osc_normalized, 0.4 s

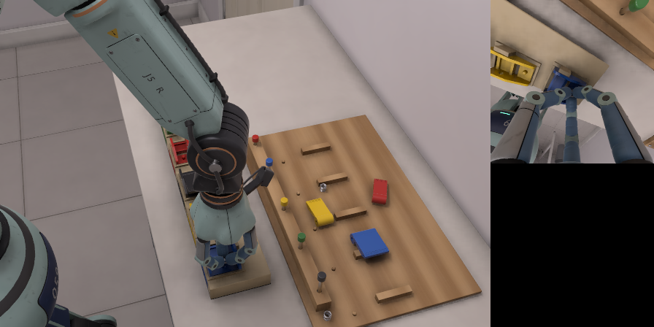R 354 -91 60, 0 0 -100, 6 -100 0, 4, tips 0 -10 145, 8 5 146, -9 4 146. Base. Camera 273 -580 794, 16 67 -73, 97 -23 0

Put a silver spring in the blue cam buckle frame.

[-0.025, -0.027, -0.017, 0.000, 0.000, 0.000, 1.00, 0.000, 0.000, 0.000, 0.000, 0.000, 0.000, 0.006, 0.007, 0.000, 0.000, 0.000, 0.000]
